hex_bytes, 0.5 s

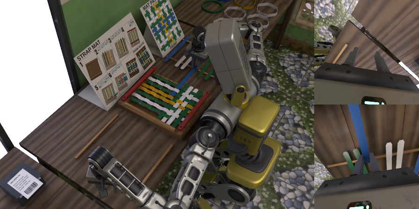R 204 1154 1257, 0 100 0, -84 0 55, 18. L -178 1100 544, 0 100 0, -99 0 11, 50. Base. Camera 1206, 0 76 65, 100 0 0

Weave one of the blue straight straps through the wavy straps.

89780A801800800800DF68008008008008008008C4800800800
